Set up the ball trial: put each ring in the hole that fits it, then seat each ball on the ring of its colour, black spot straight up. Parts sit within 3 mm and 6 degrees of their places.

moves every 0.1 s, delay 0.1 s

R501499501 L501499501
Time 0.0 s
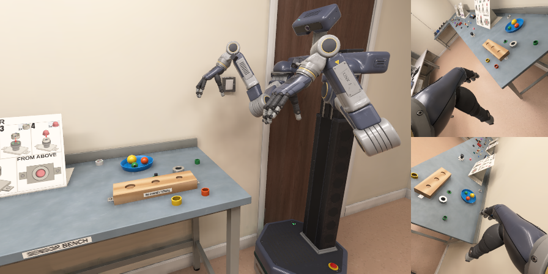C517 R509537536500600500403500477096t515488623i521606624m504606625r487607622l472604602e569550527 L565545435500600500597500522096t515512623i521394624m504394625r487393622l472396602e627556414

B501503501
R501500502 B505511503
B510521506
B515531509
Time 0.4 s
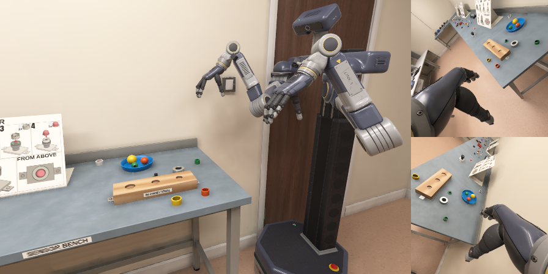C517 R508537532500600500403500476096t515488623i521606624m504606625r487607622l472604602e568550521 L565544430500600500597500523096t515512623i521394624m504394625r487393622l472396602e628556409

L500502496 B519539512
B522547514
B524552515
B526556516
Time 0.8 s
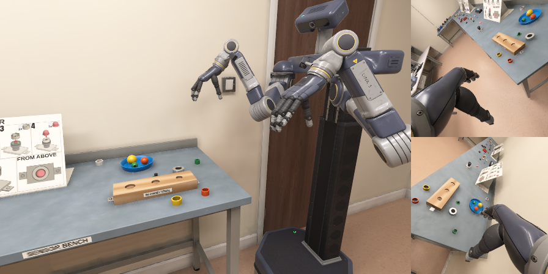C517 R504537507500600500404500473096t515488623i521606624m504606625r487607622l472604602e565550504 L564545408500600500596500527096t515512623i521394624m504394625r487393622l472396602e628556393

B526557516
B526557516
B525554516
B523550515
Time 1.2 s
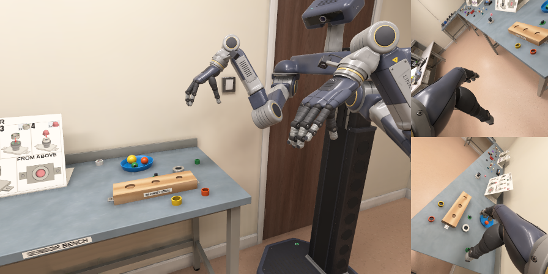C517 R501537468500600500405500467096t515488623i521606624m504606625r487607622l472604602e562550465 L566545373500600501595500532096t515512623i521394624m504394625r487393622l472396602e631556359

B520544513
B517537511
B513528508
B509517505
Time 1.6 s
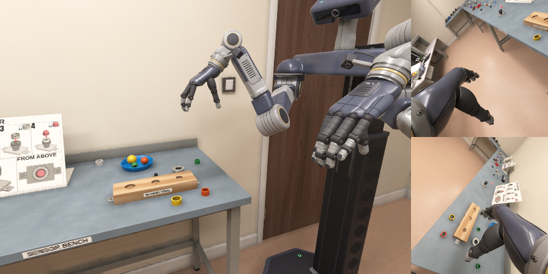C517 R500537445500600501407500464096t515488623i521606624m504606625r487607622l472604602e560550444 L569545352500600501594500535096t515512623i521394624m504394625r487393622l472396602e633556340

B504507502
hold
hold
hold
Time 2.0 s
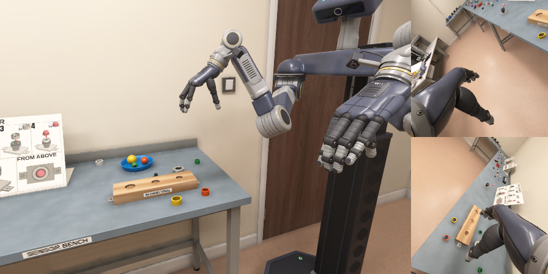C517 R499537444500600500407500464096t515488623i521606624m504606625r487607622l472604602e560550442 L568545351500600500593500536096t515512623i521394624m504394625r487393622l472396602e633555338

hold
hold
hold
hold
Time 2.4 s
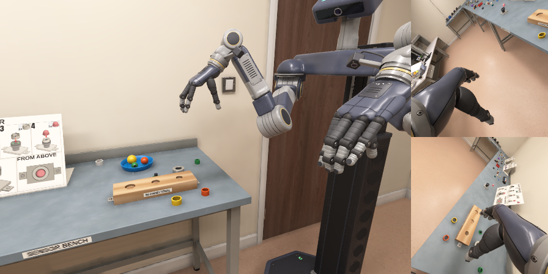C517 R499537443500600500407500464096t515488623i521606624m504606625r487607622l472604602e560550442 L569545350500600501593500536096t515512623i521394624m504394625r487393622l472396602e634556338

hold
R501498502 L501497502
R501491501e500492500 L501492501e500493500
R501483500e500483500 L501483500e500484500
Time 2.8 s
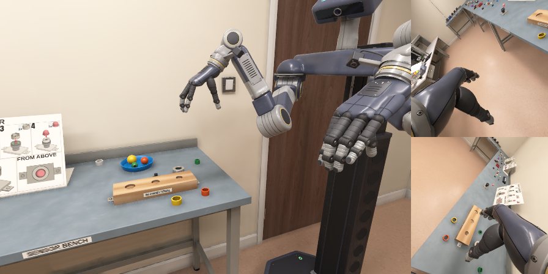C517 R499535443500600500407500464096t515488623i521606624m504606625r487607622l472604602e560548442 L569544350500600500593500536096t515512623i521394624m504394625r487393622l472396602e633554338

R501478501e499478500 L501477501e499478500
R501476502e499477500 L501476502e498477499
R500477502e499478500 L500477502e498479499
R500483502e501483501 L500483502e500483501
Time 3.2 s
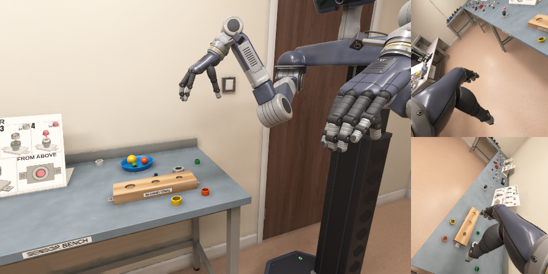C517 R499525443500600500407500464096t515488623i521606624m504606625r487607622l472604602e560538442 L569533350500600500593500536096t515512623i521394624m504394625r487393622l472396602e633544338

R501492502e502491501 L501491502e502491502
hold
hold
L500499501
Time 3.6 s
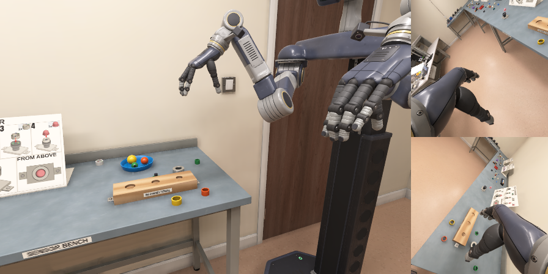C517 R500523443500600500407500464096t515488623i521606624m504606625r487607622l472604602e561536442 L569531350500600500593500536096t515512623i521394624m504394625r487393622l472396602e634542338

hold
hold
hold
Ri501500500m501500500r500484501l500495502
Ri502500500r500456492l502471507
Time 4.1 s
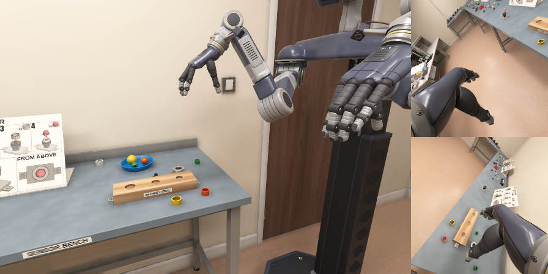C517 R500523443500600500407500464096t515488623i521606624m504606625r487602622l472603603e560536442 L569531350500600500593500536096t515512623i521394624m504394625r487393622l472396602e634542338

Ri502500500m502500500r502439465l506443491
Rr503455448l507443463
Rl504470455
Rl500494469
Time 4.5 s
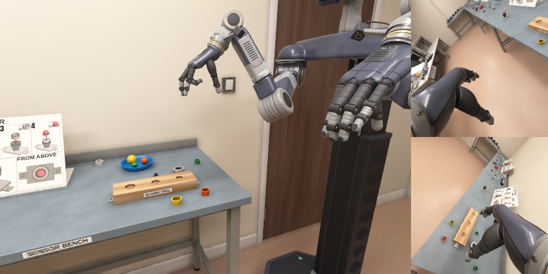C517 R500523443500600500407500464096t515488623i523606624m506606625r490540573l479538572e560536442 L569531350500600500593500536096t515512623i521394624m504394625r487393622l472396602e634542338

Rl500500491
Rt500502501i500496501m500498500r500500496l501500496
R500501501t500511501i500486501m500489500
R500504501500499500500t500511501i500486501m500488500e505501498
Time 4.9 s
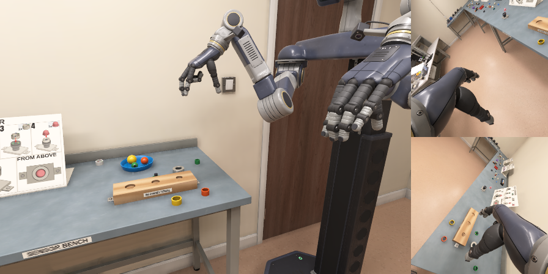C517 R499523443500600500407500464094t515492624i523599626m506602625r490540567l479539560e560536442 L569531350500600500593500536096t515512623i521394624m504394625r487393622l472396602e634542338

R501510500500497500500t500513500i501489500m500488500e512502495
R502516500500496500500t500512500i501489500m500488500e515503495
R501523499500495500500t500513500i500489500m500488500e521507494
R501530499500494500500t500507500i500491500m500488500e525508494
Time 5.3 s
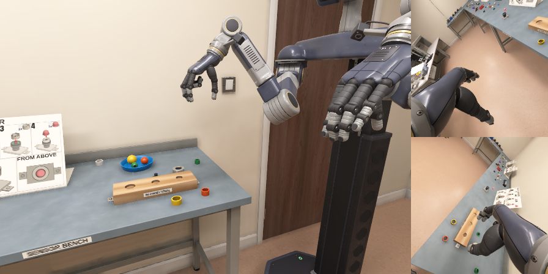C517 R499531442501600500409501459060t515508624i524582626m506585625r490540567l479539560e567538439 L569531350500600500593500536096t515512623i521394624m504394625r487393622l472396602e634542338

R501535499500493500500t500505500m500495500e526508495
R500537498500493501500t500504500m500496500e523511498
R501538498500493501500
R502538499500492500500t500503500i500497500m500497500r500501499l500500499
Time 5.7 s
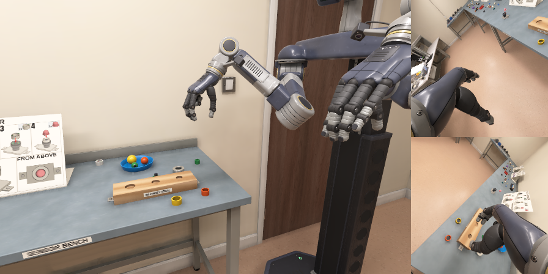C517 R499545441500600500413500450050t515514624i524578626m506579625r490540567l479539560e575541438 L569531350500600500593500536096t515512623i521394624m504394625r487393622l472396602e634542338

R502537500500492500500t500501500i500500499m500499500
R501537500500492500500t500501500
R501537499499492500500i500501500e509519509
R501537497499492500500l500500501e510518509
